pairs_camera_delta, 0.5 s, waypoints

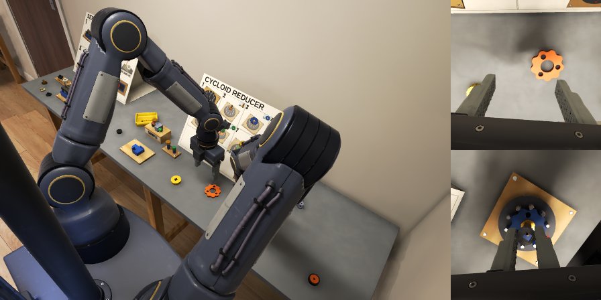R 76 186 871, 10 72 68, -6 69 -72, 21. L -64 66 965, -8 72 69, 71 52 -47, 72. Base. Camera 809, 8 -71 -70

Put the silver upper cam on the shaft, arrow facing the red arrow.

R: position x=+0 y=+6 z=+6 rotation rx=+0.1 ry=+0.0 rz=+0.0 grip=-21 | base forward=+0 left=+0 turn_left=+0.0
